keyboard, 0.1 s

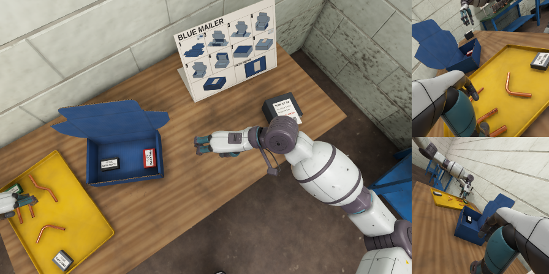R 18 805 229, -34 94 4, -93 -34 9, 59, tips 21 18 153, 30 98 154, 6 98 154. L -665 927 54, 0 100 0, -87 0 -49, 35, tips 23 -19 144, 23 -96 143, 8 -55 93. Base. Camera 978, 0 94 33, 100 0 0

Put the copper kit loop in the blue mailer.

R> x1 L> x9 thumb 0 -3 -1 index 0 3 0
